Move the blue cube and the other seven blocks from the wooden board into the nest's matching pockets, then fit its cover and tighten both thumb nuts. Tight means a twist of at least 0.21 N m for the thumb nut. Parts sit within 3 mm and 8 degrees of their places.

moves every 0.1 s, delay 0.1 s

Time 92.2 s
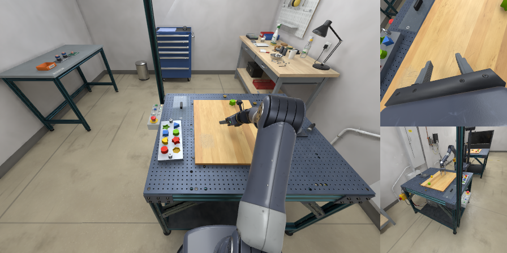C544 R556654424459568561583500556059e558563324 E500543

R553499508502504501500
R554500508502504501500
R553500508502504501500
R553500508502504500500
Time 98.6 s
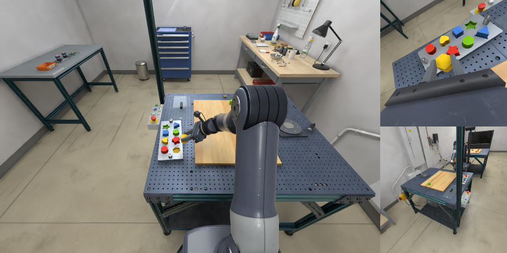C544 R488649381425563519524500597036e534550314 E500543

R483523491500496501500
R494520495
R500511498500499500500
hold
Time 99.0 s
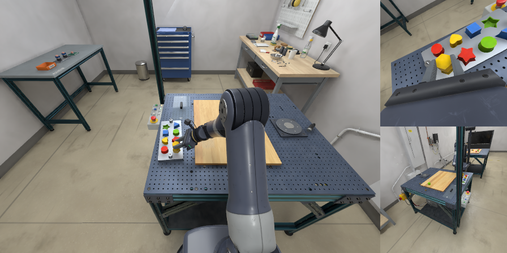C544 R479658377424563514518500598036e530555318 E500543

hold
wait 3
R502499499
hold
hold
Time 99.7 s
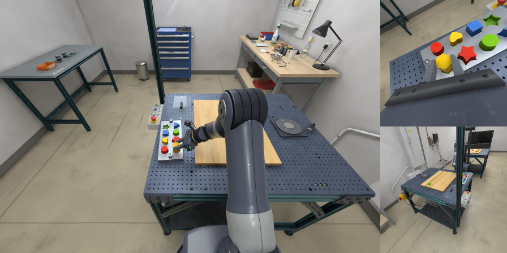C544 R479659377424563514518500598036e530555319 E500543

hold
R500501499
R500503498500501500500
R500504498500502501500
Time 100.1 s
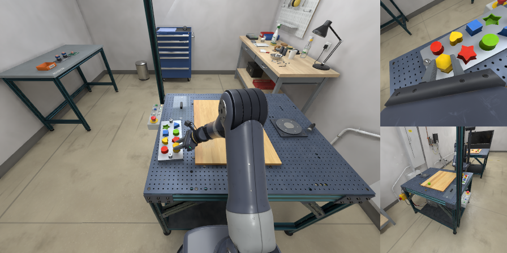C544 R479660377424563514518500598036e530555319 E500543

R500504499
R500504499
R500504500
R500504499
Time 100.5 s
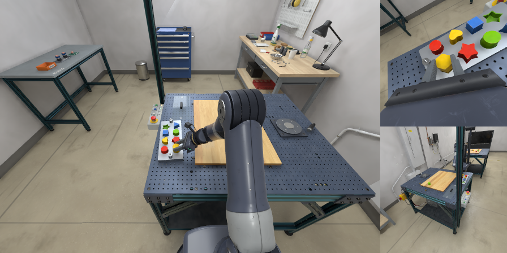C544 R479662377423562515520500598036e530556320 E500543

R501504499
R500505499
R500505499
R500504499
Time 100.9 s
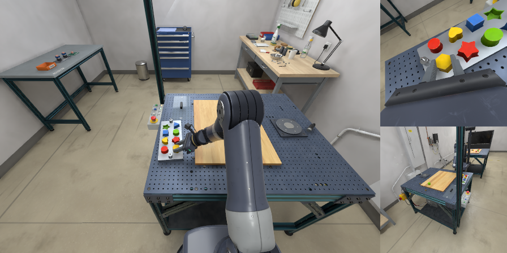C544 R479664377423563515520500598036e530558321 E500543

R500504499
R500503499
hold
hold
R500499499
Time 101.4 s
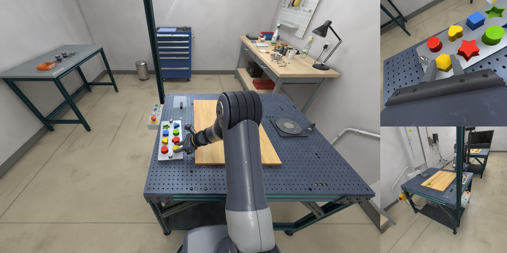C544 R479665377423562515520500598036e529559322 E500543

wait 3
R500499499500500500515
R500499499500500500509
hold
hold
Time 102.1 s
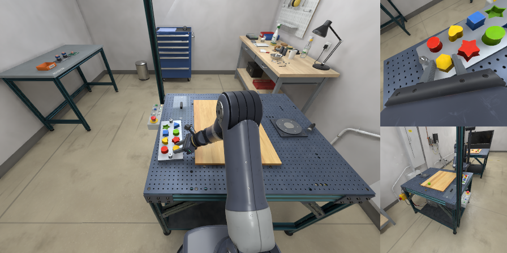C544 R479665377424563515520500598045e529559322 E500543

R501496500
R501488499
R501480499500501499524
R502475499499506498500
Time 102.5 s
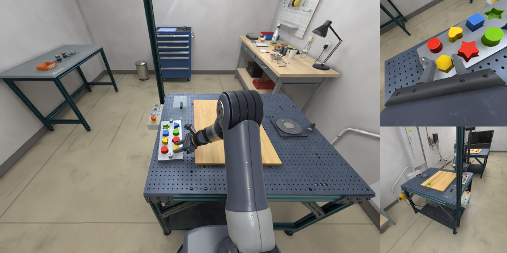C544 R479663377424563515520500598045e530557321 E500543

R504475498499511497500
R507479496499514496500
R509484496498516495500
R509486495498518494500
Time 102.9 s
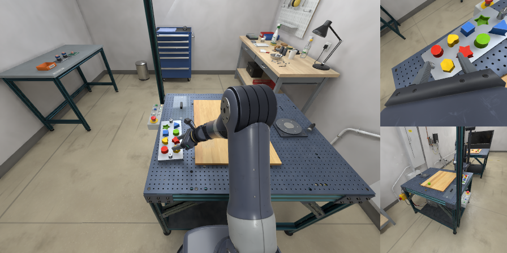C544 R481654376429566525533500594069e529549311 E500543

R510488494498517494500
R511491493497517495500
R511493492496517495500
R511493492496518495500
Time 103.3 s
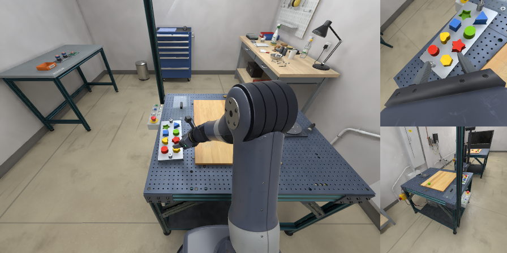C544 R485649374444573539557500582069e529541299 E500543

R512493491496517495500
R512493490496517496500
R512494491496516497500
R511495491496514497500
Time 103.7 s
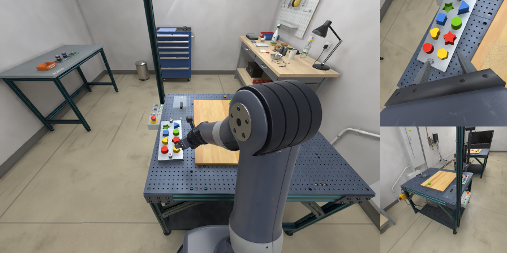C544 R490646370460579547576500564069e528537289 E500543

R511495492496513497500
R511496491497512498500
R510496491497510499500
R509497492497508499500
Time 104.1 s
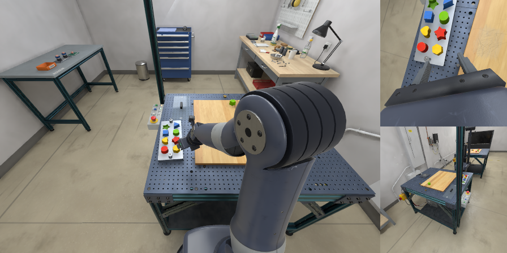C544 R494644367473582550587500548069e529535283 E500543

R508497494498506499500
hold
hold
R501500499
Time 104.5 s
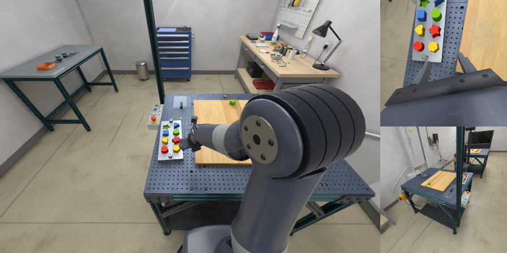C544 R497643364478584550591500541069e529534280 E500543

hold
B500501500
B500506500
B499513499
B499521498
